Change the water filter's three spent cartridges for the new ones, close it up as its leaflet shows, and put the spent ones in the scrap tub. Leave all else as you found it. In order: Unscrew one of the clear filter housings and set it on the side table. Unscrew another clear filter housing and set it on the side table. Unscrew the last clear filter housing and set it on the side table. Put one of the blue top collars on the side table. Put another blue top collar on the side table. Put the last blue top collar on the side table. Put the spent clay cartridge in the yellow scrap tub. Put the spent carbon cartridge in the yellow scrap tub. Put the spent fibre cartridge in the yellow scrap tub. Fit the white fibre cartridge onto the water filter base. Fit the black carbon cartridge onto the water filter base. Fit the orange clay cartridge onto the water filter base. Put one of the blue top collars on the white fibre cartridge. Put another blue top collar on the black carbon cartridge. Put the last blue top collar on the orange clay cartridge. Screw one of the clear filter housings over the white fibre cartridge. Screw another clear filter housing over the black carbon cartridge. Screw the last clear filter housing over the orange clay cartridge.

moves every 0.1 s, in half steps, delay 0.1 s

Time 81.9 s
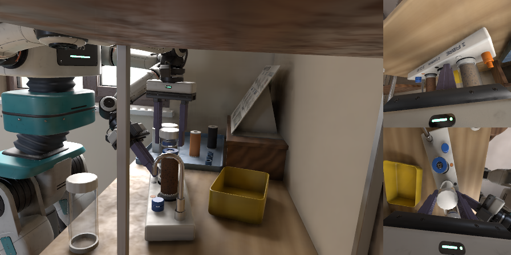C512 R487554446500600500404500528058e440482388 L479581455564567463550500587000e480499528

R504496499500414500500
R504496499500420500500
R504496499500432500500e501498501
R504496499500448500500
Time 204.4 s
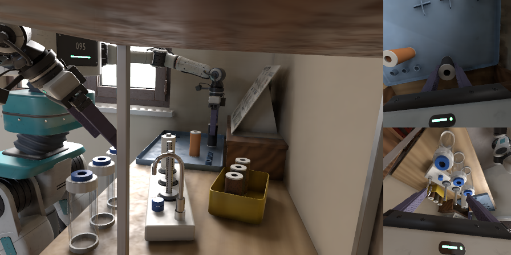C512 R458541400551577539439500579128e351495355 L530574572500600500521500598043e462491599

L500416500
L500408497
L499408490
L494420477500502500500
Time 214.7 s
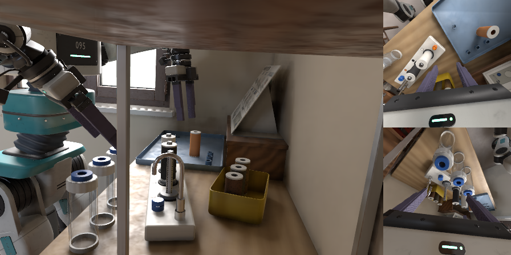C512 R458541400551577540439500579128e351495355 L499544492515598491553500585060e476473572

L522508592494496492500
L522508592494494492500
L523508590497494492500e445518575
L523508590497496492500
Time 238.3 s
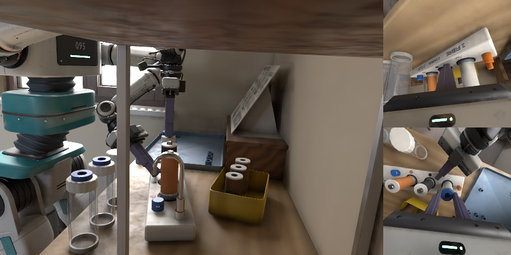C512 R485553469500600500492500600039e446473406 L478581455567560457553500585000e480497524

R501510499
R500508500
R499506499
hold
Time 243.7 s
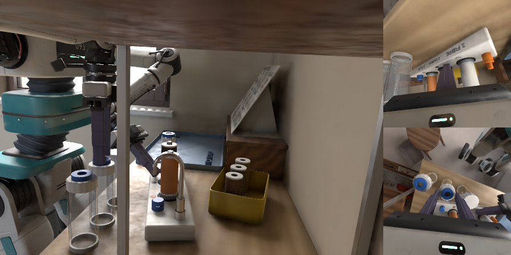C512 R451554407500600500492500600052e396479356 L478581455567560457553500585000e480497524

R501510499
hold
hold
hold
R500500500500500500495
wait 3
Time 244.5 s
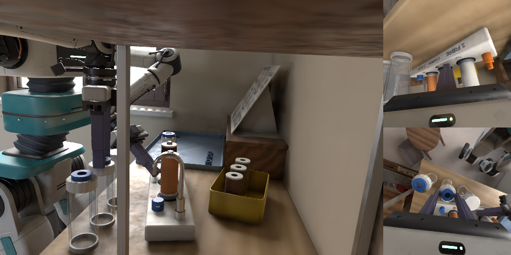C512 R451556406500600500492500600052e396480356 L478581455567560457553500585000e480497524

hold
hold
R500500500500500500495
hold
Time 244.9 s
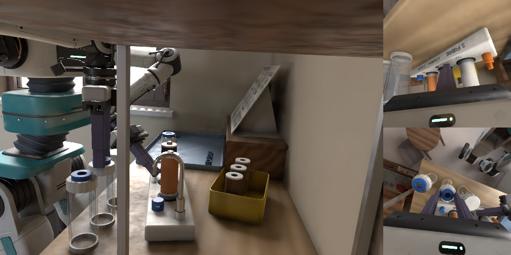C512 R451556406500600500492500600042e396480356 L478581455567560457553500585000e480497524

R500500500500500500495
hold
R501500501500500500495
hold
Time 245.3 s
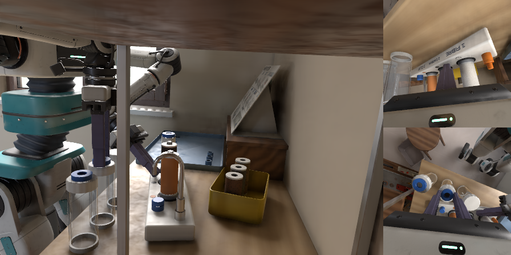C512 R451556406500600500492500600039e396480356 L478581455567560457553500585000e480497524

R501500499500500500495
hold
hold
hold
R501492501
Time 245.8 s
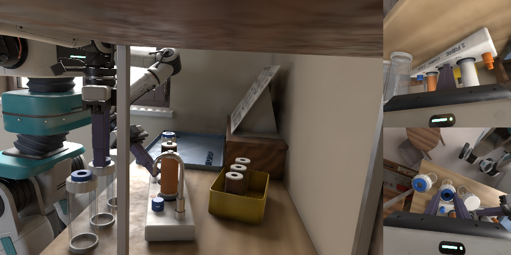C512 R451556406500600500492500600039e396480356 L478581455567560457553500585000e480497524

R501482501
R503470503
R503460503e501478504
R507460510
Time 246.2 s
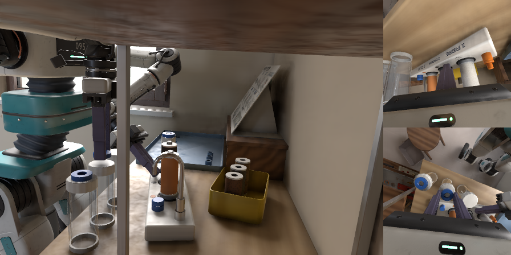C512 R451551407500600500492500600039e396479356 L478581455567560457553500585000e480497524

R516468515
R527482527
R538492538
R548498551
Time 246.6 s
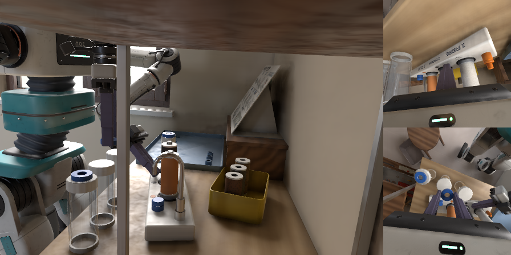C512 R456545411500600500492500600039e401474358 L478581455567560457553500585000e480497524

R557500559
R561502563e574484551
R561502566
R561500566
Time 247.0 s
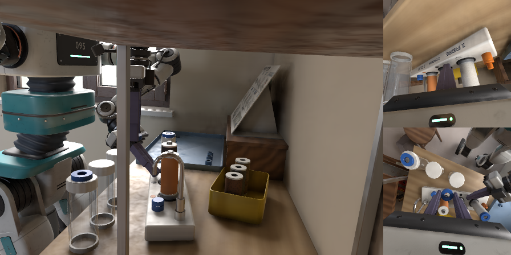C512 R468545424499600499492501600039e417471368 L478581455567560457553500585000e480497524

R561500566
R557500562
R551500556e547496555
R541504547
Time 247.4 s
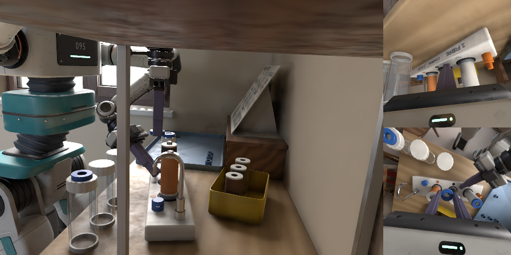C512 R481545438499600500492500600039e431470381 L478581455567560457553500585000e480497524

R533512535
R524520524
R514524514
R506522506
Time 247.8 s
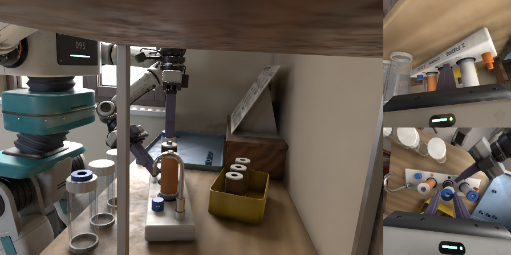C512 R487548446500600500492500600039e438471389 L478581455567560457553500585000e480497524

R501518501
R500510500
R500504500
hold
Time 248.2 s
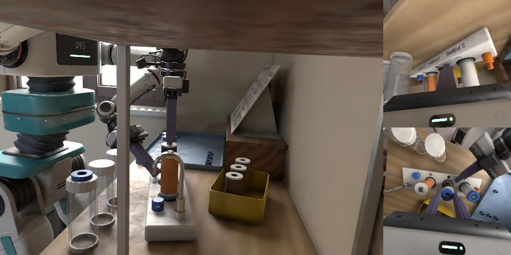C512 R487551446500600500492500600039e439473390 L478581455567560457553500585000e480497524

hold
R500502503
R500504503
R500506503
R500508503
R500510503
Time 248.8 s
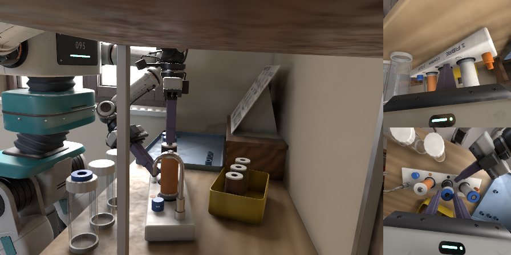C512 R487552446500600500492500600039e439474390 L478581455567560457553500585000e480497524

R500510500
R500510500
R500514500
R500516500
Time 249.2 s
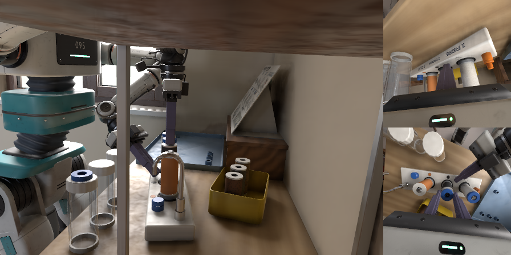C512 R487553447500600499492501600039e439474390 L478581455567560457553500585000e480497524

R500518500
R500518500
hold
hold
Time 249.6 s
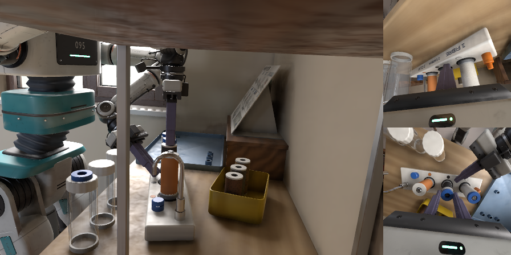C512 R487554447500600499492501600039e439474390 L478581455567560457553500585000e480497524

R500508500
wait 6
R500508500
hold
hold
R501504499
R501502499
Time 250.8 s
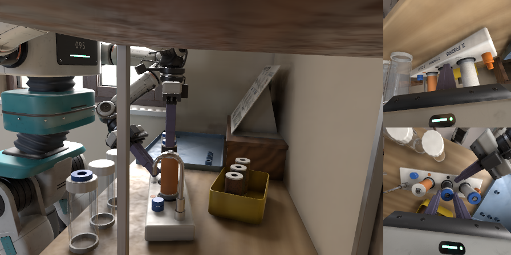C512 R487554447500600500492500600039e439475390 L478581455567560457553500585000e480497524

hold
hold
R501500499500500500515
R501500499500500500513
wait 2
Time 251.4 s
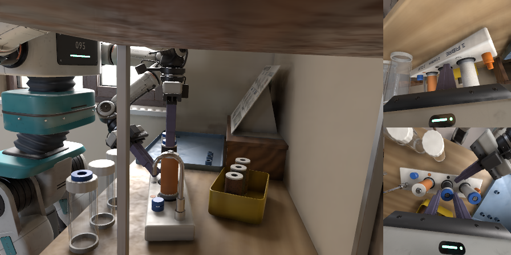C512 R487554447500600500492500600039e439475390 L478581455567560457553500585000e480497524

hold
hold
hold
R500502500
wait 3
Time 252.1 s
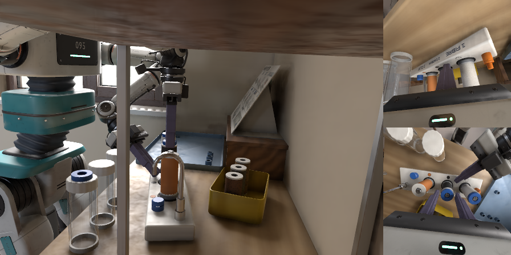C512 R487555447500600500492500600052e439475390 L478581455567560457553500585000e480497524

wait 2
R500490500
R500480500e497484503
R499468496
R494462492
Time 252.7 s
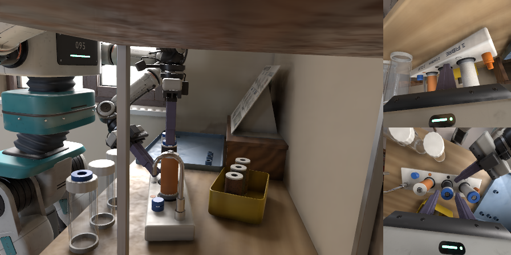C512 R487552446500600500492500600052e439474390 L478581455567560457553500585000e480497524

R489466480
R481474468
R470486453
R462496439e455494446
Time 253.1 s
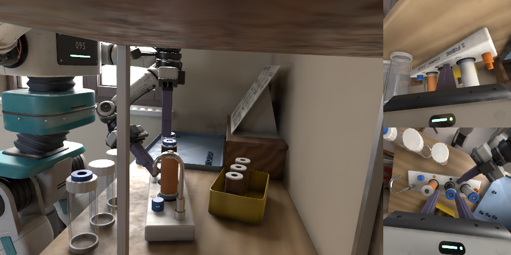C512 R484545441500600500492500600052e435470386 L478581455567560457553500585000e480497524

R454500427
R450502422
R449504418
R449502415
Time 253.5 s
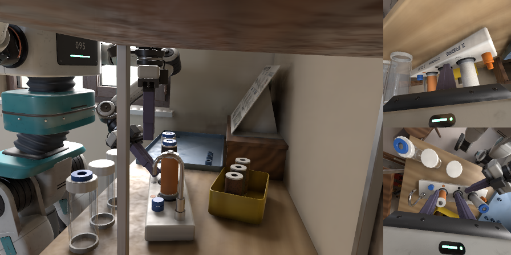C512 R473545425501600500492500600052e423471373 L478581455567560457553500585000e480497524

R447502417e423508449
R449500418
R452498418
R450498417
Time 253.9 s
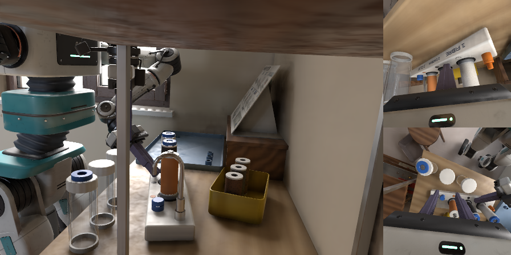C512 R462545407501600500492500600052e406473361 L478581455567560457553500585000e480497524

R453500422
R457504429
R464506442
R470510453
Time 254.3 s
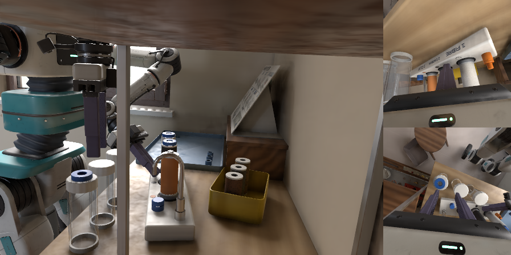C512 R452545391501600501492500600052e388479354 L478581455567560457553500585000e480497524

R480520469
R489532480
R494530492
R499524496
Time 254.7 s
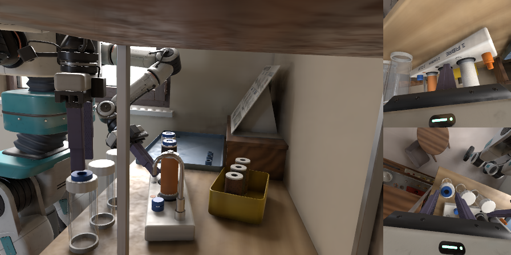C512 R448550385500600500492500600052e380483352 L478581455567560457553500585000e480497524

hold
R500504500
hold
hold
R501508499
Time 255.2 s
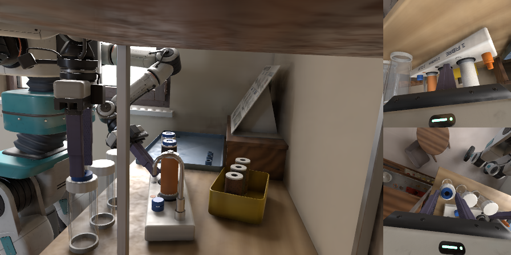C512 R448552384500600500492500600052e380484352 L478581455567560457553500585000e480497524

R501514499
R501518499
R501516499e501496501
R501510499
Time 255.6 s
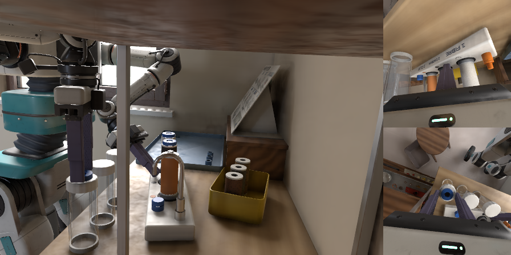C512 R448555384500600500492500600052e380485352 L478581455567560457553500585000e480497524

hold
hold
R500500500500500500495
hold
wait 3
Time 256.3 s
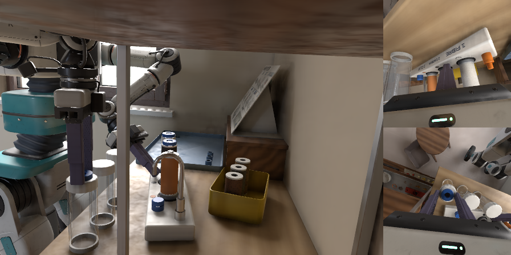C512 R448556384500600500492500600047e380484352 L478581455567560457553500585000e480497524

R500502500500500500495
hold
R500500500500500500495
hold
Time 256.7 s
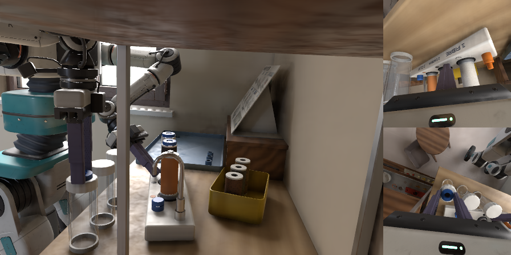C512 R448556384500600500492500600039e380484352 L478581455567560457553500585000e480497524

R501500501500500500495
hold
R500500500500500500495
hold
R501500499
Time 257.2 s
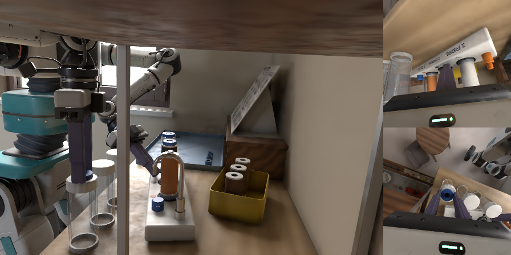C512 R448556384500600500492500600039e380484352 L478581455567560457553500585000e480497524

hold
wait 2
R501492501
R501482501
R503466500
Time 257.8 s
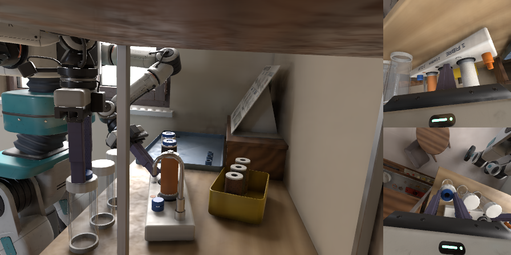C512 R448556384500600500492500600039e380484352 L478581455567560457553500585000e480497524

R504458501
R511460508
R517468517
R528480528
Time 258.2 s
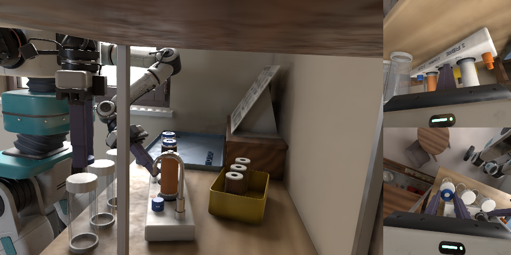C512 R449547385500600500492500600039e381482353 L478581455567560457553500585000e480497524

R538492538
R551500551
R564502561e582472528
R571502565
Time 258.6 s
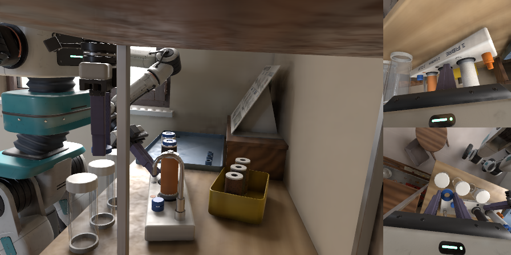C512 R457545393500600500492500600039e393478355 L478581455567560457553500585000e480497524

R571500565
R568500565
R568500565
R565500562e571488551
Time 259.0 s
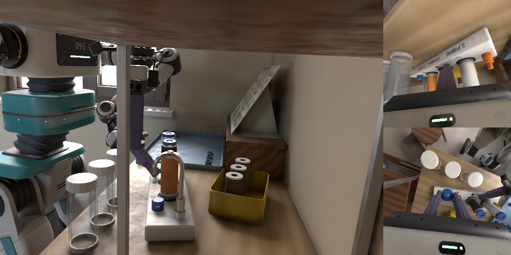C512 R472545407499600500492500600039e412473364 L478581455567560457553500585000e480497524

R561500558
R550504546
R538510535
R526518523
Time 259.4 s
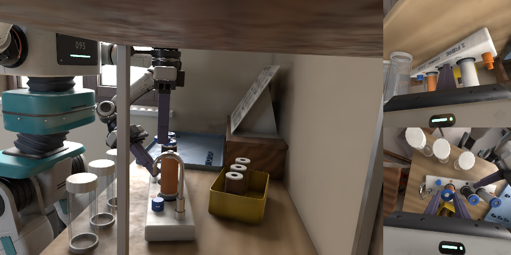C512 R485545420499600500492500600039e426472375 L478581455567560457553500585000e480497524

R516526513
R507524504
R503518503
R501512501
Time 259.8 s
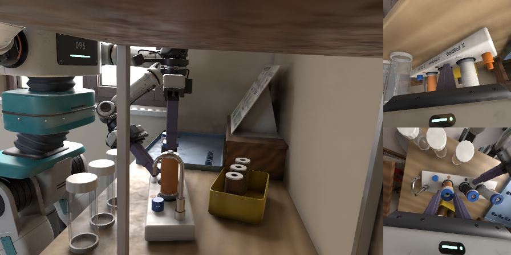C512 R489549423500600500492500600039e430474378 L478581455567560457553500585000e480497524

hold
hold
hold
R499502501
R497506503
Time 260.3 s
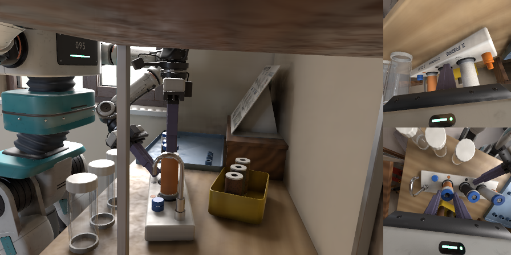C512 R489551424500600500492500600039e430475378 L478581455567560457553500585000e480497524

R499508501
R499510499
R500510500
R500510500
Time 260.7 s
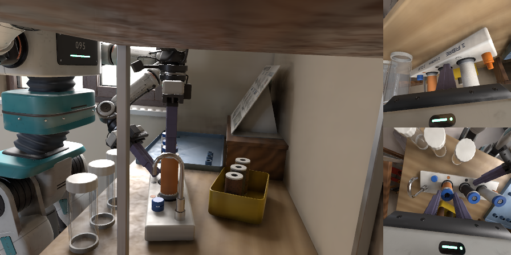C512 R489553424500600500492500600039e430476378 L478581455567560457553500585000e480497524

R500510500
R500510500e501498504
R500510500
R500508500
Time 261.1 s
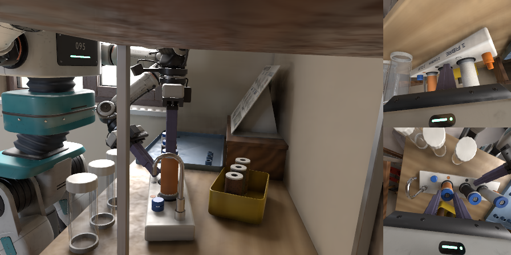C512 R489554424500600500492500600039e430476378 L478581455567560457553500585000e480497524

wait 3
R500504500
R500502500500500503533
hold
R500500500500498500500
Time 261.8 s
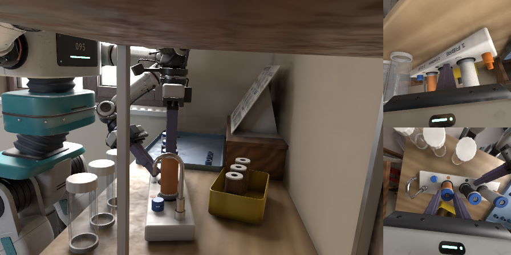C512 R489554424499600500492500600039e431476378 L478581455567560457553500585000e480497524

hold
hold
hold
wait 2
R500494500
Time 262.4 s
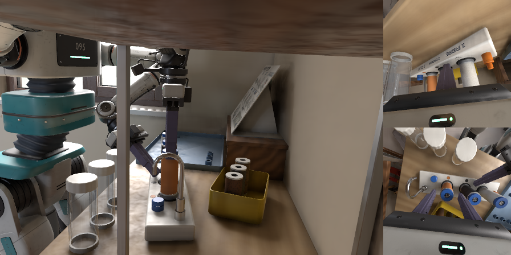C512 R489554424500600500491500600072e431476378 L478581455567560457553500585000e480497524

R500484500
R499472501
R493466501
R482472501500496500500
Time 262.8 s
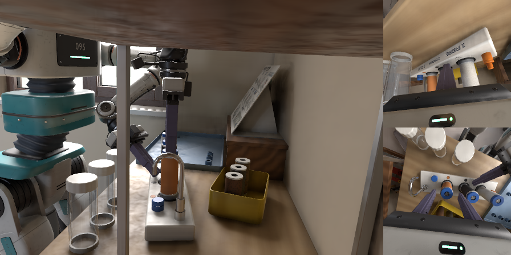C512 R488550424500600500491500600072e430475378 L478581455567560457553500585000e480497524

R472480503500492500500
R456490504500488500500
R439496507500484500500e472488475
R424500509500480503500
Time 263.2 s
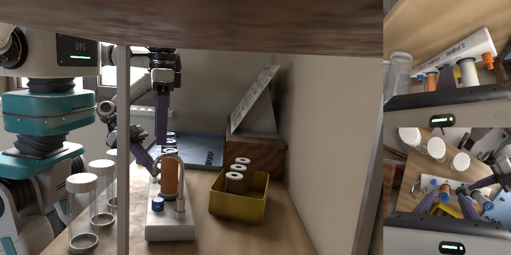C512 R480546425501600500484500599072e426472375 L478581455567560457553500585000e480497524

R415502512500478503500
R418502512501478501500
R428502510501482501500
R445510507500486503500e479498487
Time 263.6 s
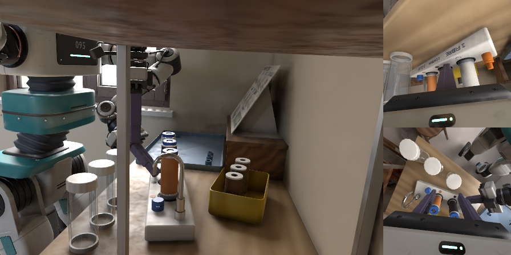C512 R463546427501600500468500595072e418471368 L478581455567560457553500585000e480497524

R460520506499488501500
R476536504
R487548501501496501500
R496554501
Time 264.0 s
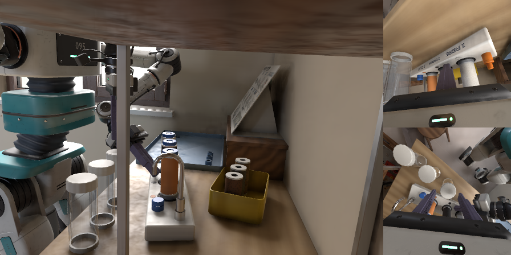C512 R455552429500600499462501592072e415472366 L478581455567560457553500585000e480497524

R500552500
R503548500
R501542499
R500532500
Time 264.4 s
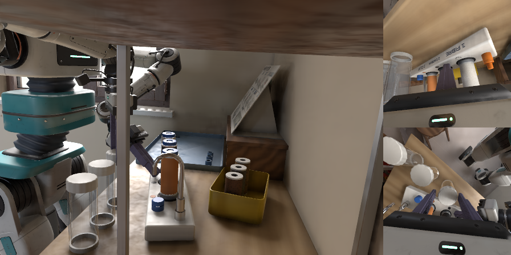C512 R455563429500600500461500592072e417478366 L478581455567560457553500585000e480497524

R500522500
R500512500
hold
hold
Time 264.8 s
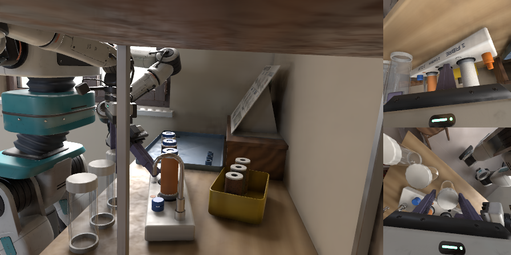C512 R455567429500600500461500592072e418481366 L478581455567560457553500585000e480497524

hold
R500500500500500500460
R500500500500500500460
R500500500500500500460
R500500500500500500460
R500500500500500500490
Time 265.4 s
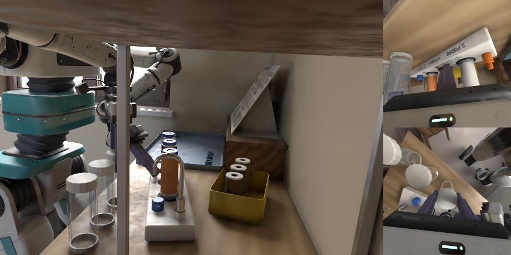C512 R455567429500600500461500592058e418481366 L478581455567560457553500585000e480497524

R500500500500500500490
R500500500500500500490
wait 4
R500492500e500488503
R500480500
R499462501
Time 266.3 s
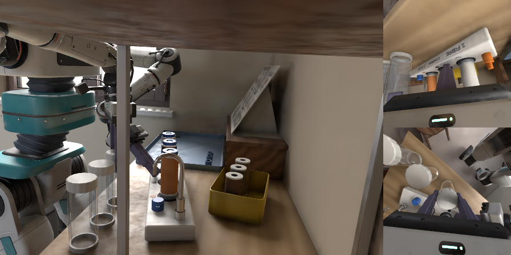C512 R455566429500600500461500592058e418480366 L478581455567560457553500585000e480497524

R497444500500498500500
R501430499500488500500
R504426499499476501500
R503430500499466501500
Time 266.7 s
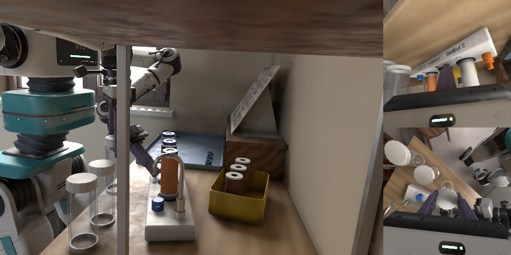C512 R454555429500600500457500590058e415475366 L478581455567560457553500585000e480497524

R503436500500454500500
R503434500500444500500e492474503
R500428500500438500500
R500424500500436500500
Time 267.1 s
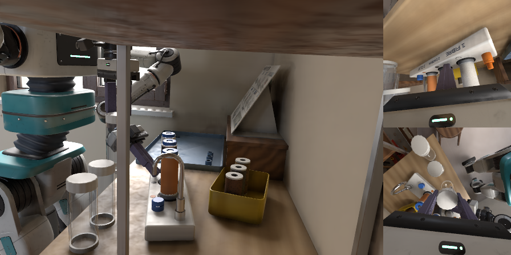C512 R455540429500600500430500571058e414470366 L478581455567560457553500585000e480497524

R501426499500436500500
R501434501500440500500
R504444504499444501500e504480513
R510460510499448501500
